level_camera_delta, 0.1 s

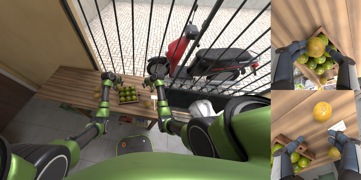R 127 767 497, 3 100 -3, 83 -4 -56, 65, tips 0 -42 145, 12 40 146, -12 41 147. L -162 746 503, 0 100 0, 67 0 74, 47, tips 0 32 145, 12 -32 146, -12 -32 146. Base. Camera 845, 0 85 53, 100 0 0

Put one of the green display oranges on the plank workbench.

R442486466497503495501t500500500i500500500m500500500 L439514516500500500485t500492498i500508498m500506499 B500500500
